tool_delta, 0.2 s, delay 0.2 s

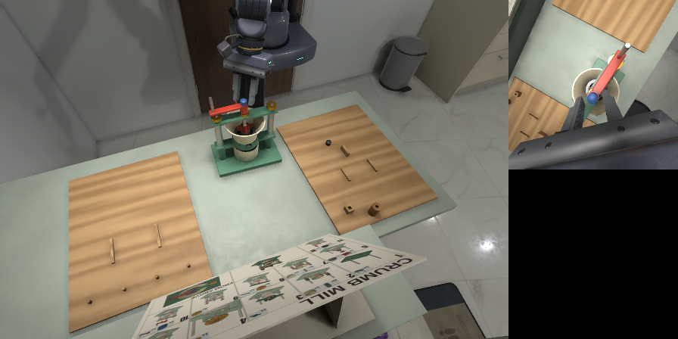R -26 500 585, -12 95 -28, -92 1 40, 34. Base. Camera 1582, 0 82 58, 100 0 0

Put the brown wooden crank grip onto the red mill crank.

R506495481501500498504 B500500500
